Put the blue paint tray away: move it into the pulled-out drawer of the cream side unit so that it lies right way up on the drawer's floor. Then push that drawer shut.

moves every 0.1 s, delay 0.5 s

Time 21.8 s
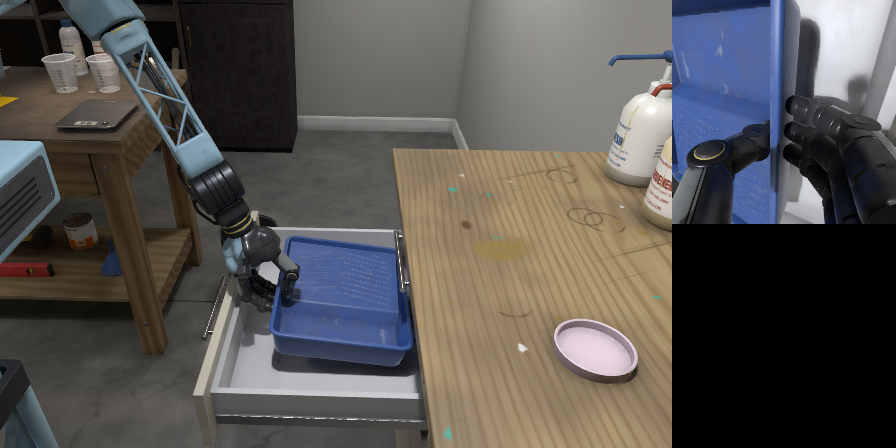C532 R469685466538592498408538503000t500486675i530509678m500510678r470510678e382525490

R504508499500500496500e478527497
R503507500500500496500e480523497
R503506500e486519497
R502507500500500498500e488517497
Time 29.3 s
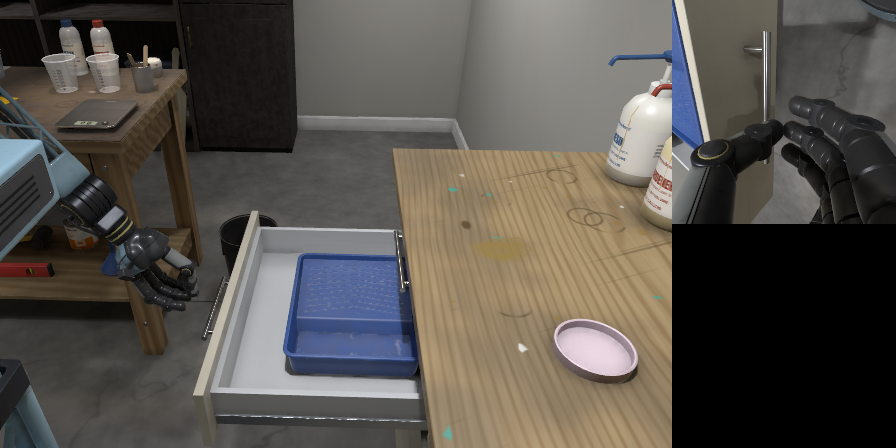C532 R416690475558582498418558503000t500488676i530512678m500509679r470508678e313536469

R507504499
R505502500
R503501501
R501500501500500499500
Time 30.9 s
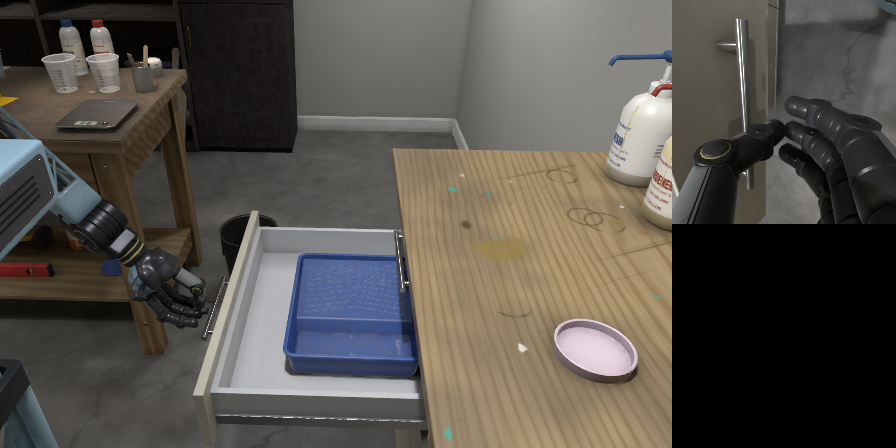C532 R421701475560580498420560502000t500490676i530509677m500509679r470505678e315551469

R516499499t500504498i500498500m500495498r500498499
R518499499t500511494i500494498m500490496r500494497
R520500499t500517490i500491497m500486494r500491496
R520500499t500514492i500493497m500488495r500494497
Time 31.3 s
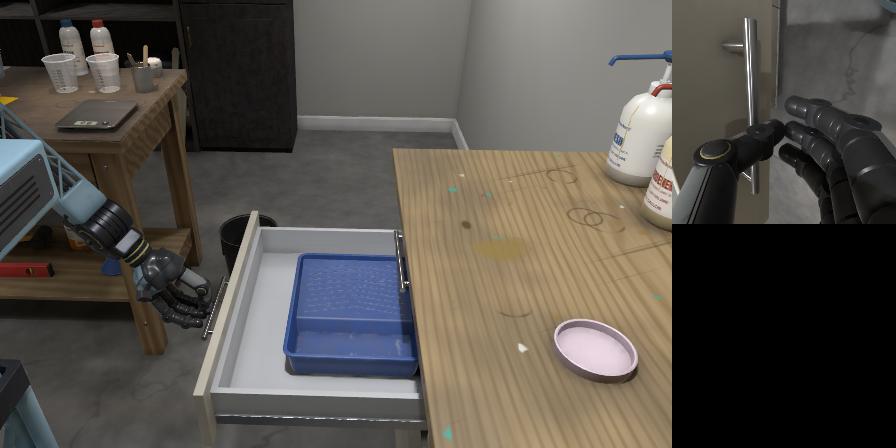C532 R424702475560580498420560502000t500490676i530509677m500510679r470505678e316551469

R521500499t500506496i500499500m500491496r500499500
R522500499t500499499i500505502m500494497r500505502e509509504
R524500499t500494501i500508503m500496498r500507503e511509505
R525500499m500496499
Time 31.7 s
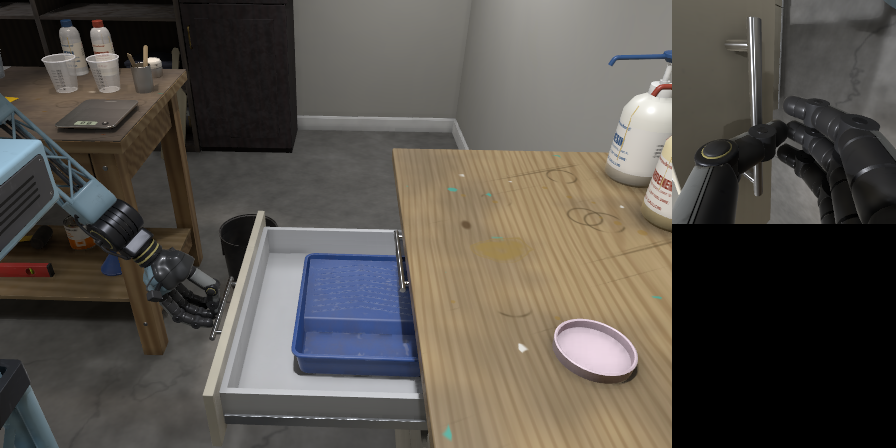C532 R429701475560580498420560502000t500493674i530506676m500511679r470502676e319553471

R526499499t500499500i500502501m500495499r500502501
R527498499t500506496i500496498m500491497r500496498
R527498499t500514492i500491496m500488495r500492496
R527499498
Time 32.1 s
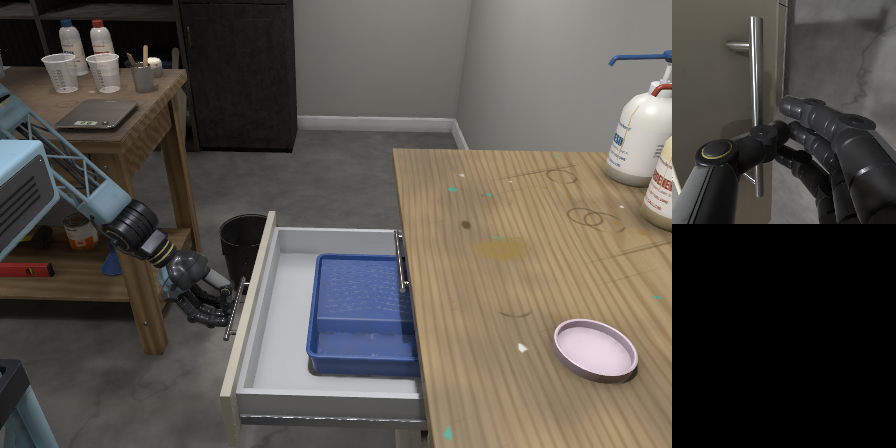C532 R437702474560580498420560502000t500494673i530504676m500512679r470500675e323556473

R528499498t500508495i500496499m500489496r500497499
R529500498t500501498i500502501m500492497r500502501
R529500498t500495501i500506503m500495498r500506503
R530500498t500491503i500508503m500497499r500508503
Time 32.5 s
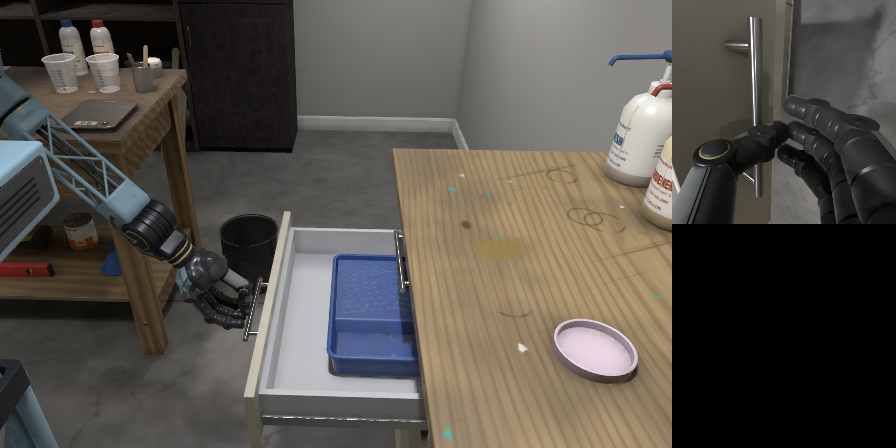C532 R447701474560580498420560502000t500494672i530506676m500512679r470502676e329559476

R530500498t500498500i500503501m500494498r500502501
R530500498t500506496i500496498m500490496r500496498
R530499498t500511494i500493497m500489495r500493497
R530500499t500509495
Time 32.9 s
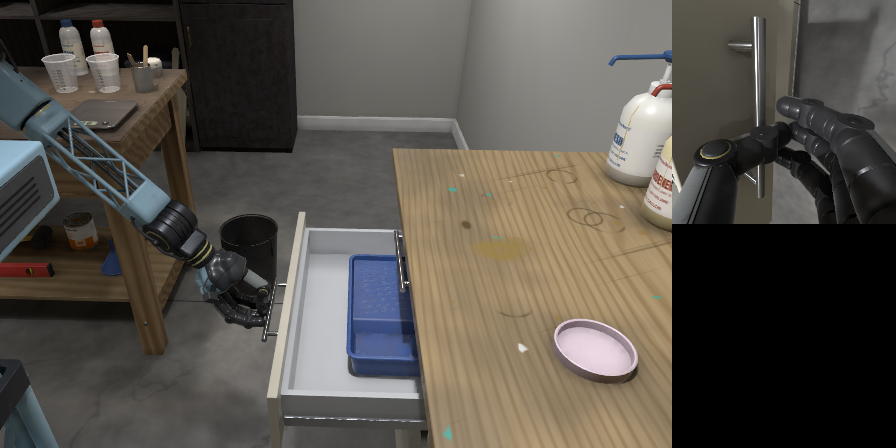C532 R458701474560580498420560502000t500496670i530502674m500513679r470498674e336562478

R530500499t500505497i500498499m500491496r500498499
R530500499t500498500i500503501m500493498r500503501
R530500499t500482506i500506504m500503501r500510505
R529500499t500484506m500501501
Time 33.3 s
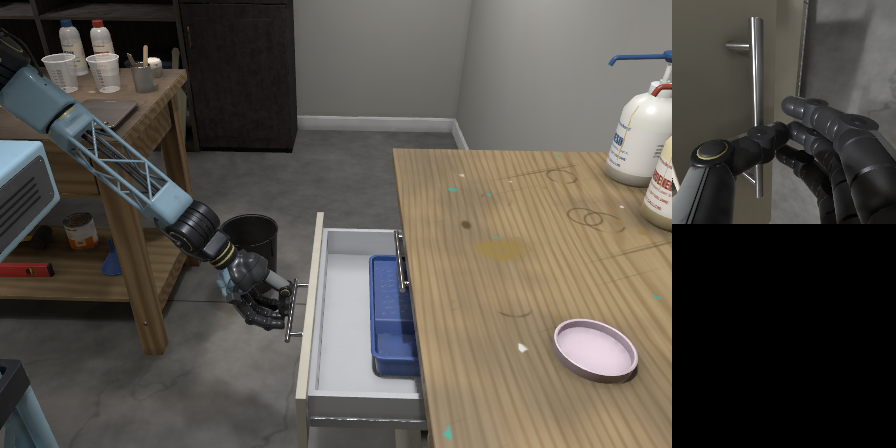C532 R470701473560580498420560502000t500495669i530504675m500512678r470500675e345565481

R528499498t500484505
R528498498t500489504m500499500r500502501
R527498499m500497500
R527499499t500493503m500496500e521507501
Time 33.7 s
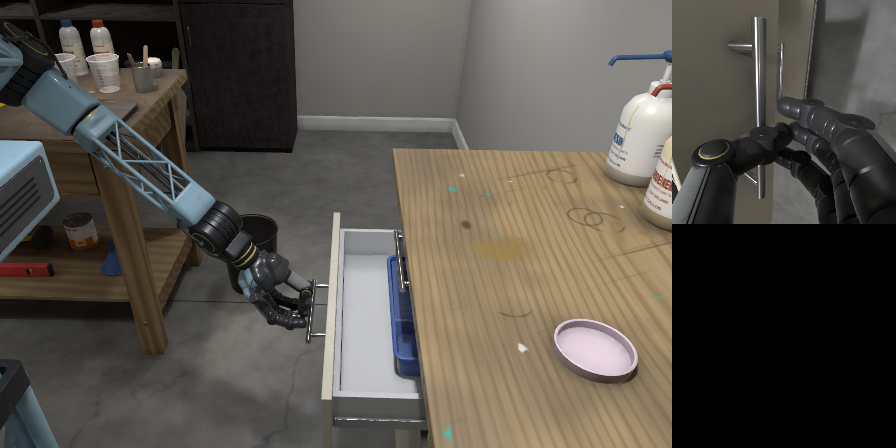C532 R482702473560580498420560502000t500495669i530503675m500513679r470500675e357567484

R526499499t500493502i500499500m500499499r500498499e520506501
R525499499t500502499i500494498m500495497r500494497
R524499499t500510495i500490496m500491495r500490495
R522499499t500512495i500490496m500490496r500491496
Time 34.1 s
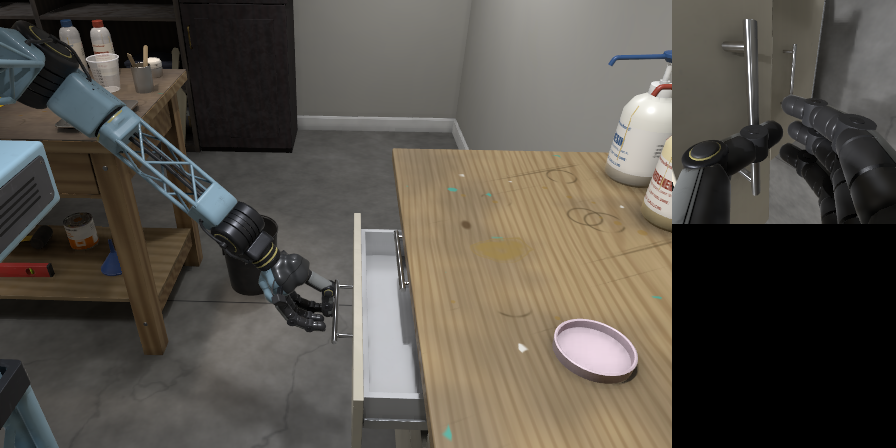C532 R493702472560580498420560502004t500486672i530506678m500514679r470506678e367569485

R521499499i500494497
R521500499t500505498m500492497r500498499
R520501499t500505498
R518501499t500502499i500501501m500492497r500501501
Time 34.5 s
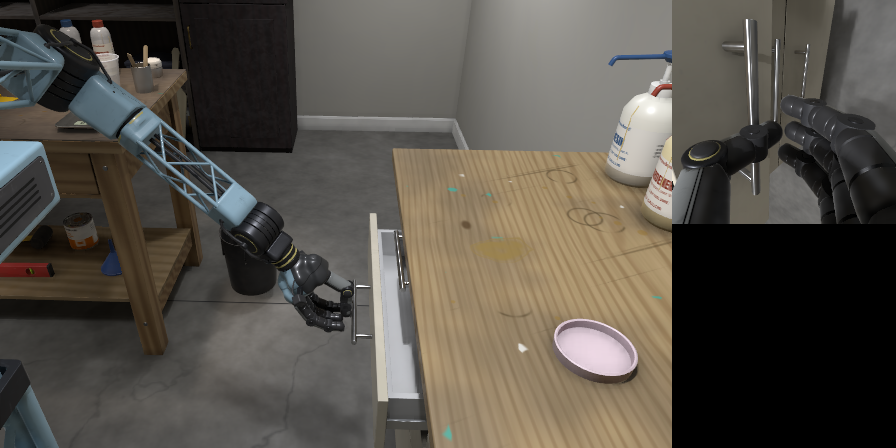C532 R502701472560580498420560502000t500487671i530504677m500510677r470503677e373570485

R516500499t500497501i500504502m500496499r500504502
R515500499t500491503i500507503m500499500r500507503
R513500500t500487504i500508503m500501500r500508503
R512499500t500495502i500503501m500498499r500503501
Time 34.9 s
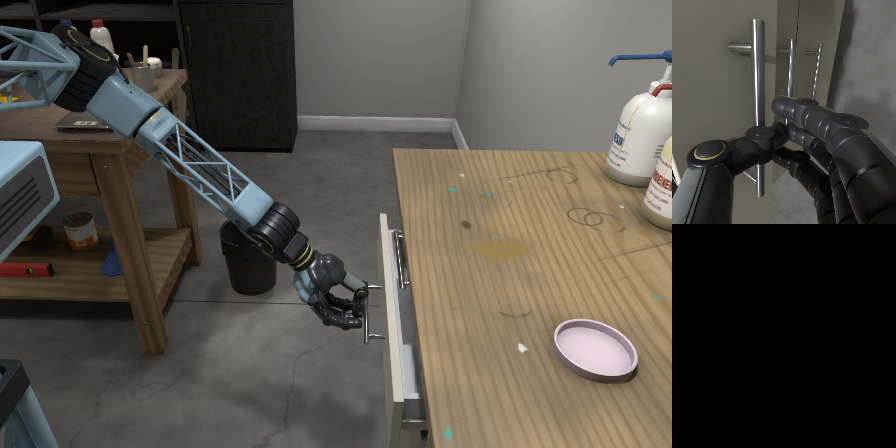C532 R511701472560580498420560502000t500493670i530496673m500510677r470496673e382570486

R510499500t500504498i500496498m500493497r500496498
R508499500t500510496i500493497m500491497r500493497
R506500500m500492497
R504500500
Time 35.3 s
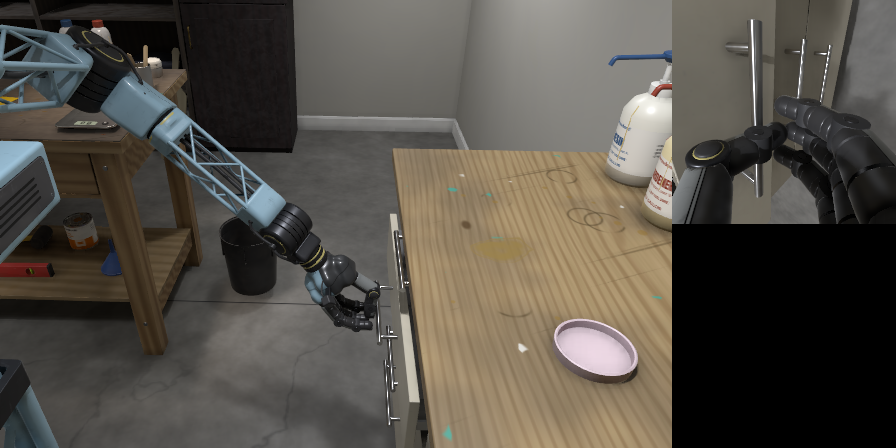C532 R516702472560580498420560502000t500490670i530502676m500510678r470502676e388571486

Rt500504498
Rt500499500i500502501m500495498r500502501
Rt500493502i500505502m500498499r500505502
Rt500488504i500508503m500501500r500508503
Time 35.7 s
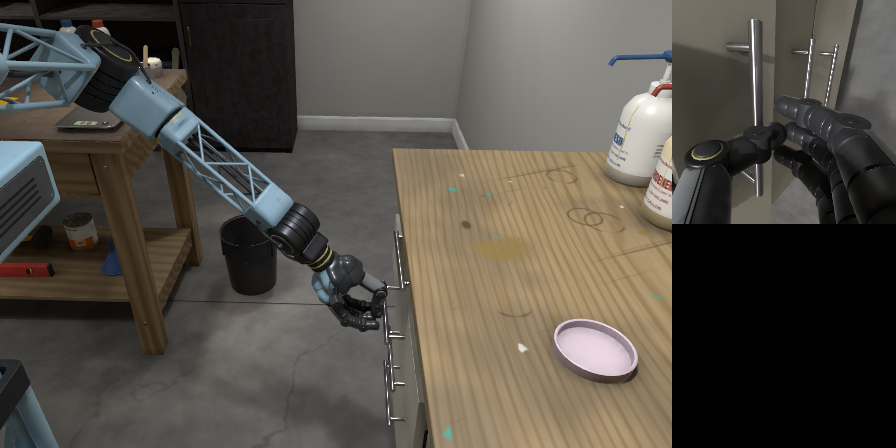C532 R519701472560580498420560502000t500493669i530497674m500509677r470497674e391570485

Rt500495502i500503501m500498499r500503501
Rt500503499i500497499m500494498r500497499
Rt500509496i500493497m500491496r500493497
Rm500492497
Rt500504498i500499499m500495498r500499499
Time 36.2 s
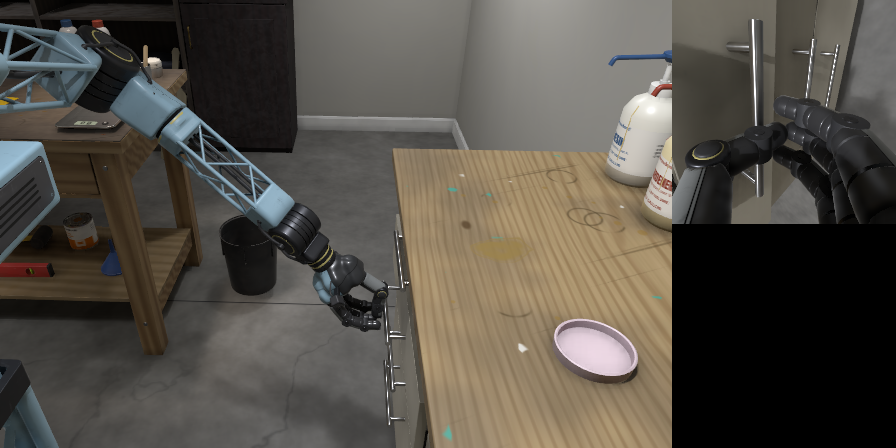C532 R520701472560580498420560502000t500491669i530499675m500510678r470499675e391570485

R501500500t500497501i500504502m500498499r500504502
R502500500t500491504i500507504m500501501r500507504
R503500500t500489505i500508504m500503502r500508504
R505500500t500494502i500503501m500499500r500503501
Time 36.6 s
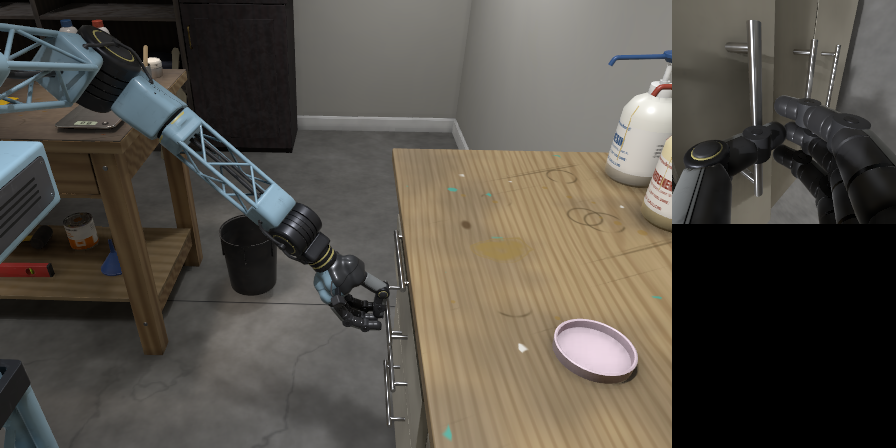C532 R520701472560580498420560502000t500491670i530498674m500509677r470498674e392570485

R507499500t500504498i500497498m500494497r500497498
R507499499t500513494i500492496m500490495r500492496
R506500499t500513495
R506500500t500506498i500497499m500495498r500497499
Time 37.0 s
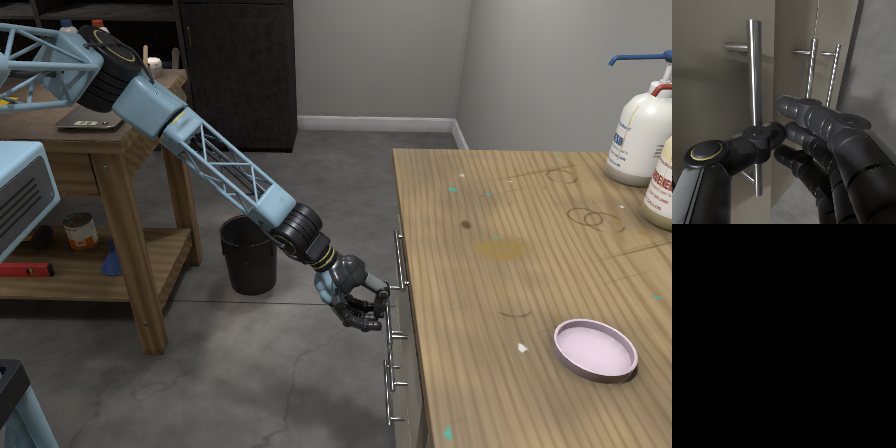C532 R520701472560580498420560502000t500489670i530501676m500510678r470501676e392570485

R505500500t500499501i500503502m500497500r500503502
R503500500t500493503i500507503m500500501r500507503
Rt500490504i500507503m500501501r500507503
Rt500498500i500501500m500497498r500501500
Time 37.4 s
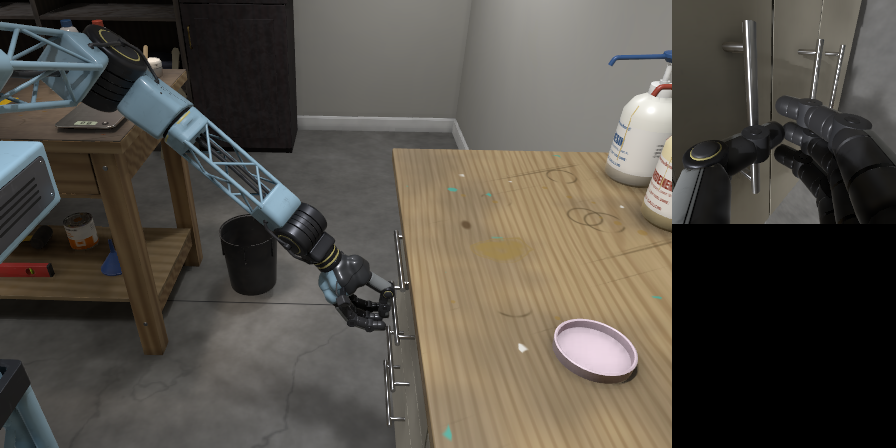C532 R523701471560580498420560502000t500490670i530499675m500508677r470499674e394570485

Rt500506497i500495497m500492496r500495497
Rt500508496i500493497m500491496r500493497
hold
R496500500t500495503i500510505m500504502r500510505e494502500
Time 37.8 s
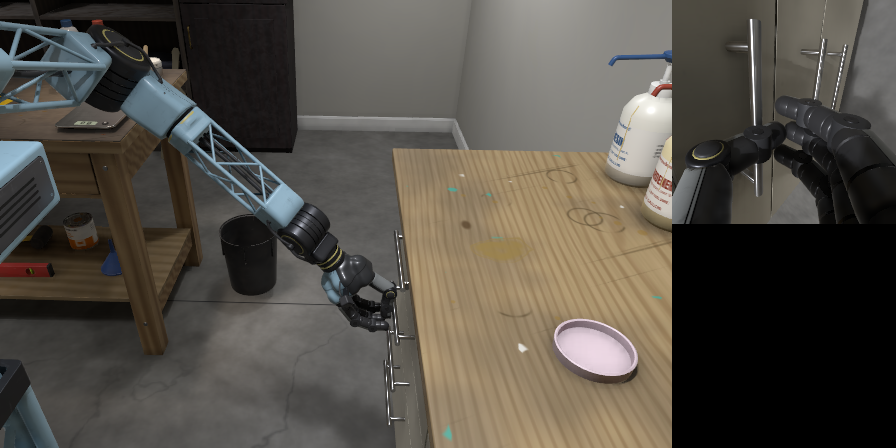C532 R524701472560580498420560502000t500490671i530502676m500510678r470502676e396570485

R488499500t500457514i500543513m500540510r500545513
R483499500t500424510i500572510m500573505r500579508
R481498500t500427503i500572501m500564501r500580498
R485495500t500432493i500551493m500541494r500550493
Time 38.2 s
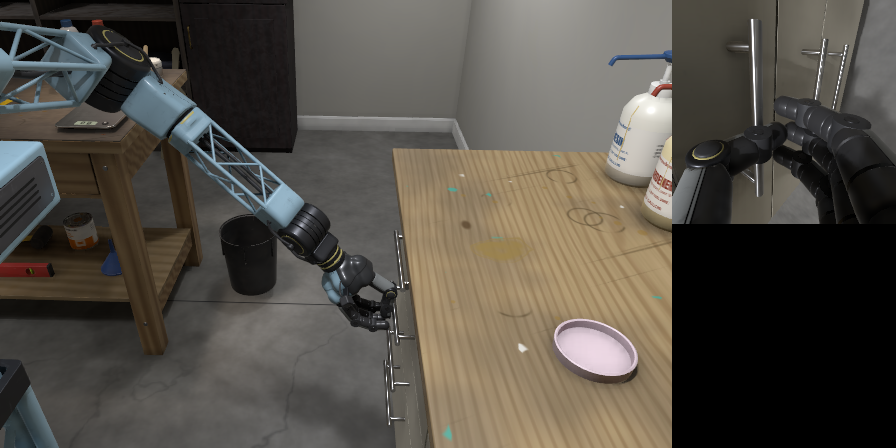C532 R524701472560580498420561502000t500492670i530497674m500509677r470498674e396570485

R489489500t500435484i500531492m500522493r500526493
R489488500500500498500t500433477i500516495m500513495
R490490499t500438474r500505498
R483497500t500483492
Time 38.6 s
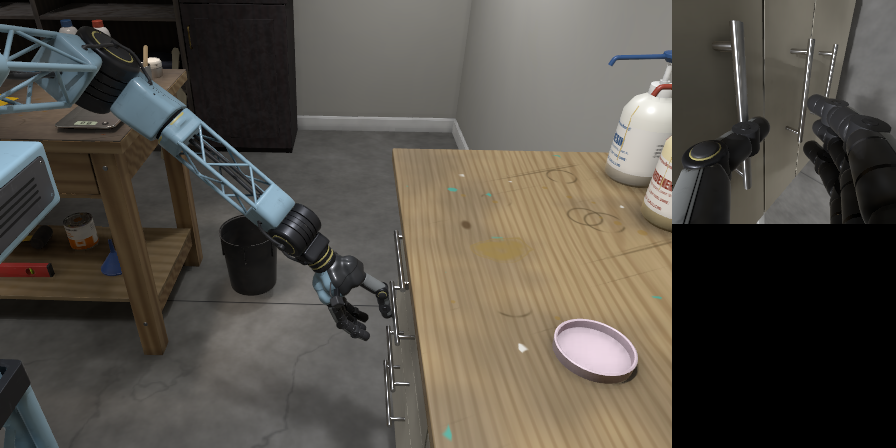C532 R518702472559580498420559502071t500465684i530548687m500559687r470552687e391571485

R480494500t500508504
R480493500t500517510
R482493500m500499500
R482493502t500507504
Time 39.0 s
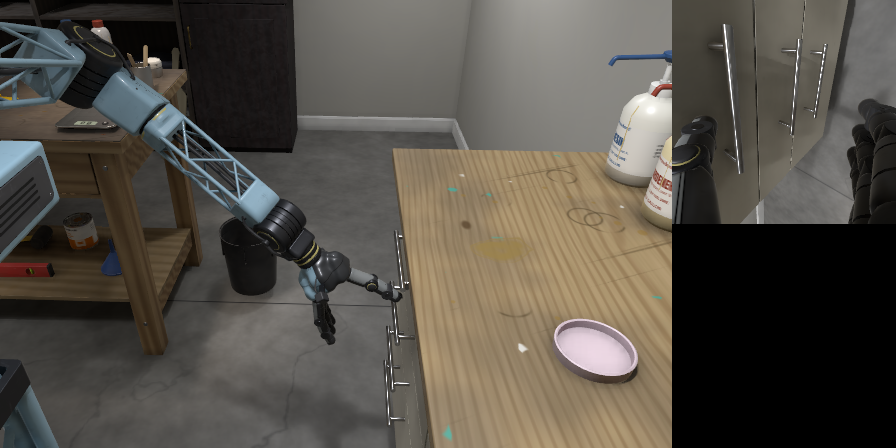C532 R511699472560580498420560502152t500403674i530589679m500590679r470590679e384569486

R483492501e483492500
R483492501t500502501m500500499e484491500
R483492500e484490500
R483491500e484489500
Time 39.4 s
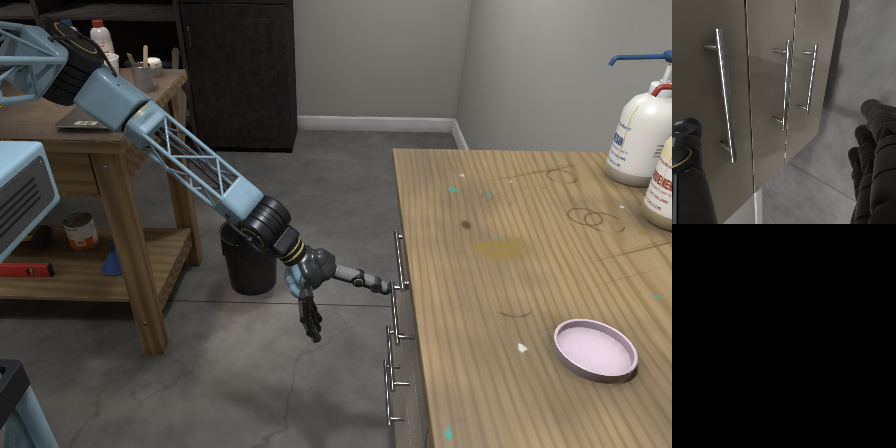C532 R503697472560580499420560502152t500404674i530590678m500591679r470590678e373567486

R483490500m500501500e485489500
R484490500e486488500
R484491500e486487500
R485490500e486489499
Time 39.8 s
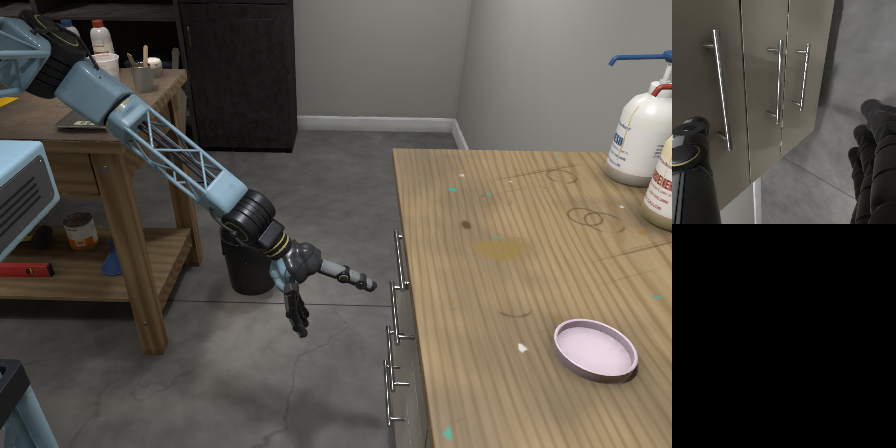C532 R495693472560580499420560502152t500407676i530590678m500590678r470591678e366563486

R485489500
R486489500
R486490501
R487489500
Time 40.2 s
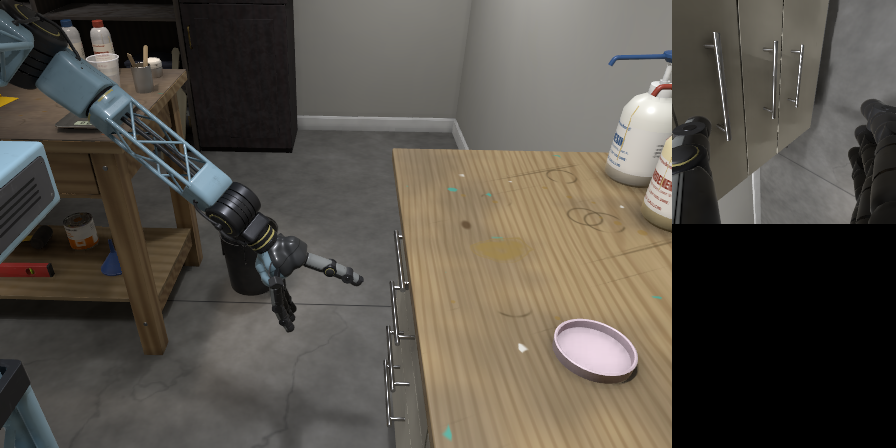C532 R489690472560580498420560502152t500407676i530590678m500591678r470591678e361560486

R487490500
R487490500
R488491501
R489491501
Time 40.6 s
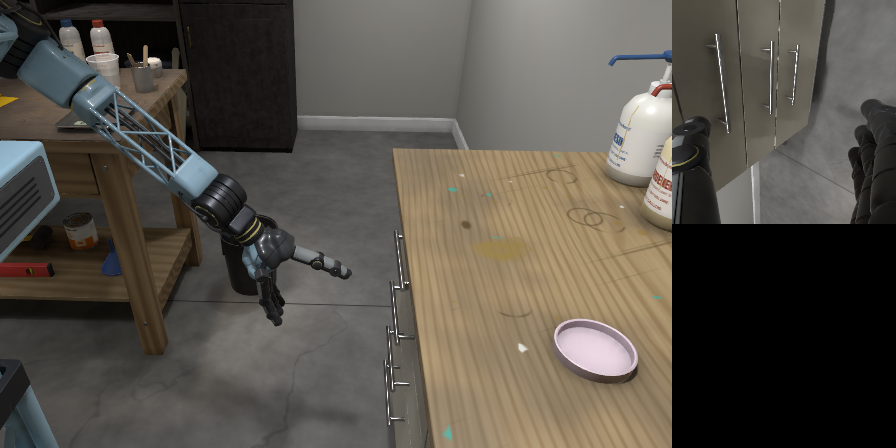C532 R482685473560580498420560502152t500407676i530590678m500591678r470591678e353554485

R489491500
R490491500
R490492500
R491493500
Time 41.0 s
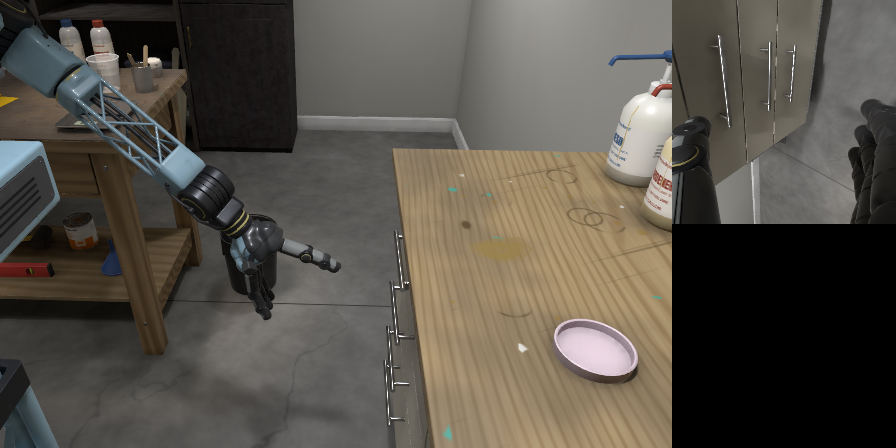C532 R476680473560580498420560502152t500407676i530590678m500591678r470591678e348549485

R491493500
R492493501
R494494501
R495495500
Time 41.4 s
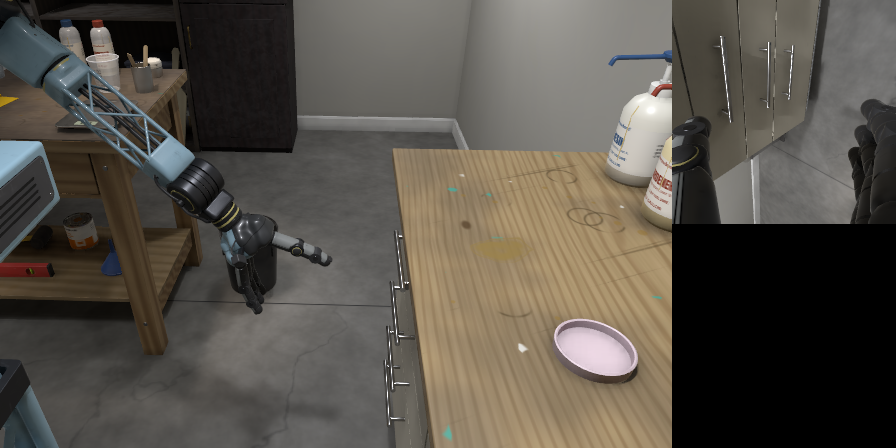C532 R473677473560580498420560502152t500407676i530590678m500591678r470591678e346545484

R495495499
R495495500
R495495500
R496497500
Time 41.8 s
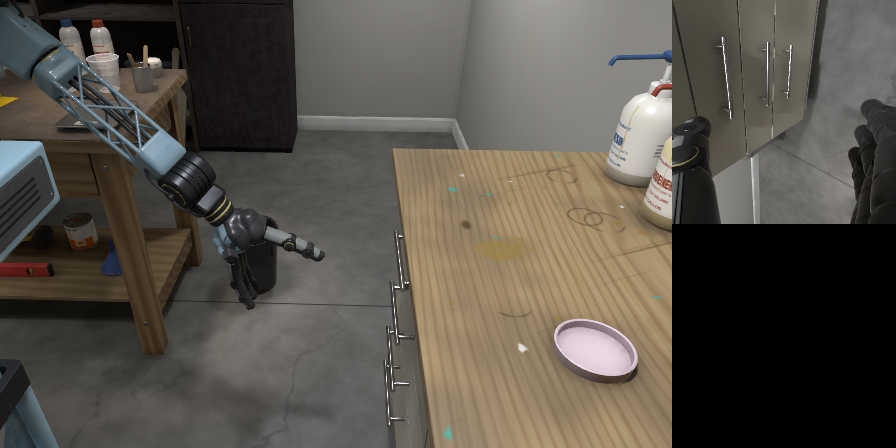C532 R469674473560580498420560502152t500407676i530590678m500591678r470591678e343541483

R497498500
R499498500
R499498500
hold
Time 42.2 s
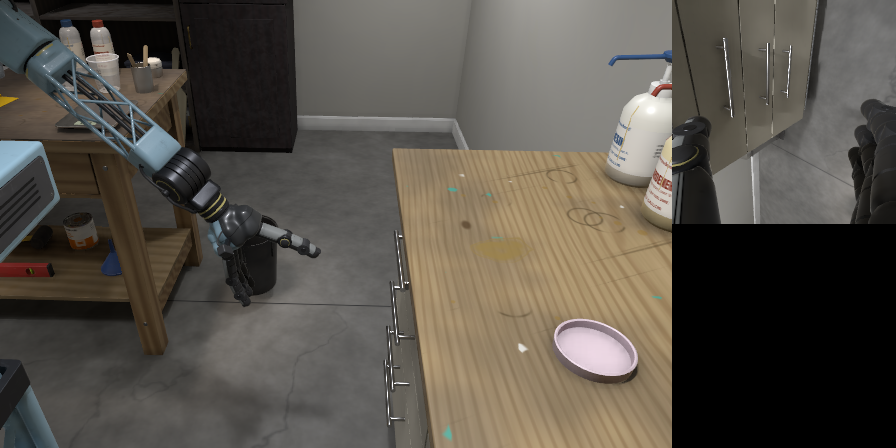C532 R467672473560580498420560502152t500407676i530590678m500591678r470591678e341538483

hold
hold
hold
hold
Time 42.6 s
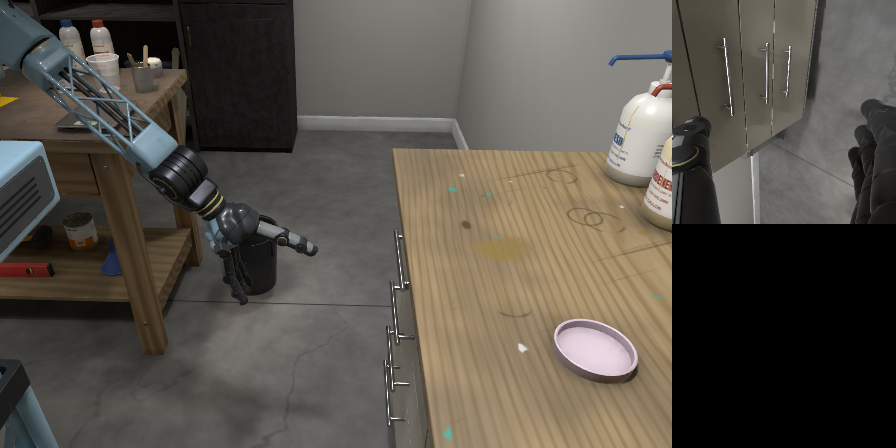C532 R466671473560580498420560502152t500407676i530590678m500591678r470591678e340537483

hold
hold
hold
hold
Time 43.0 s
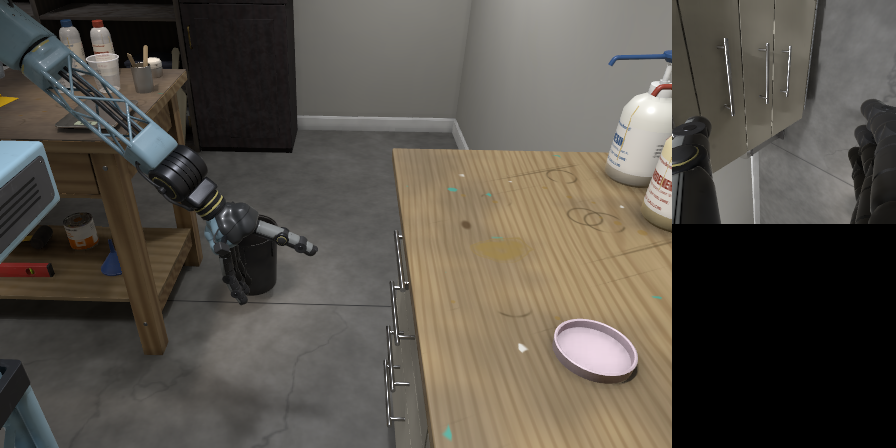C532 R466671473560580498420560502152t500407676i530590678m500591678r470591678e340536483

hold
hold
hold
hold
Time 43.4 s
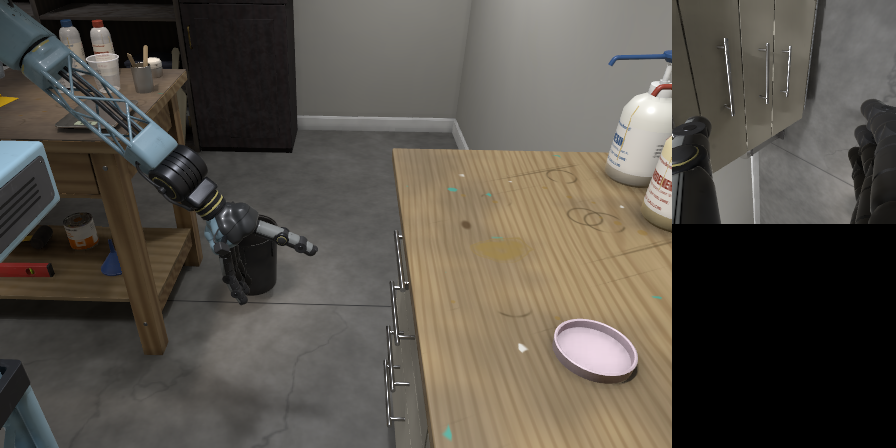C532 R466671473560580498420560502152t500407676i530590678m500591678r470591678e340536483

done
